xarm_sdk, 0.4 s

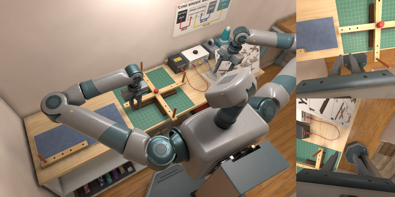R 407 -351 249, -3 14 -99, -97 -25 0, 60. L 423 187 201, -1 -1 -100, 9 -100 1, 29. Base. Camera -155 410 1101, 54 -27 -80, -42 -90 3
right.set_servo_cartesian([406.8, -351.0, 249.1, -179.8, 8.3, -75.2])
right.set_gripper_position(402)
left.set_servo_cartesian([423.4, 186.5, 201.0, 179.4, 0.6, 5.0])
left.set_gripper_position(191)
base.move(0.0, 0.0, 0.0)

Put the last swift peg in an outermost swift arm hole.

right.set_servo_cartesian([407.0, -350.7, 249.2, -179.8, 8.2, -75.2])
left.set_servo_cartesian([433.9, 308.2, 197.2, 179.8, 0.4, 5.0])
